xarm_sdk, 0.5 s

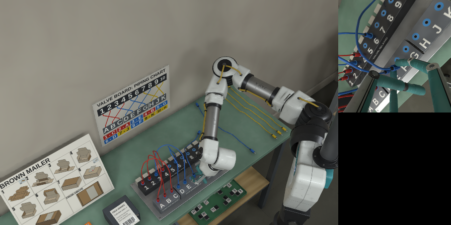R 433 -88 98, 44 -20 -88, -78 41 -48, 38, tips 0 54 154, 9 3 199, -13 5 201. Base. Camera 201 843 1565, 23 -63 -74, -94 -33 -2
arm.set_servo_cartesian([432.8, -88.3, 97.6, -151.3, 1.2, -116.8])
arm.set_gripper_position(186)
arm.move_thumb(0.0, 53.7, 153.9)
arm.move_index(8.6, 2.8, 199.2)
arm.move_middle(-13.2, 4.6, 200.8)
base.move(0.0, 0.0, 0.0)

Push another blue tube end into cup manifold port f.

arm.set_servo_cartesian([442.3, -93.7, 85.1, -151.2, 1.5, -116.7])
arm.set_gripper_position(114)
arm.move_thumb(0.0, 53.6, 154.0)
arm.move_index(1.7, 1.9, 197.2)
arm.move_middle(-6.9, 3.8, 199.5)
base.move(0.0, -0.1, 0.0)
